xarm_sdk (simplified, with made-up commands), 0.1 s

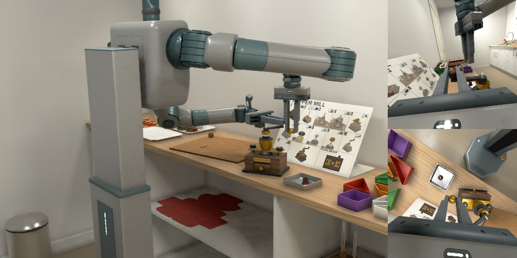R 511 -255 203, 0 0 -100, -35 93 0, 24. L 591 -142 204, -2 -100 0, -100 2 0, 22. Base. Camera -842 -1400 607, 59 78 -22, 79 -61 -3
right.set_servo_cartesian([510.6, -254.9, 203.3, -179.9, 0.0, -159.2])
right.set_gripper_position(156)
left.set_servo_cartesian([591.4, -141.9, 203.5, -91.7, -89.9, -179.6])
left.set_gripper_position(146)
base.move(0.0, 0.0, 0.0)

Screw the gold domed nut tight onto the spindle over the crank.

right.set_servo_cartesian([509.7, -210.0, 215.6, -180.0, 0.0, -147.7])
right.set_gripper_position(66)
left.set_servo_cartesian([591.1, -142.3, 203.7, -89.5, -89.9, -181.8])
left.set_gripper_position(59)
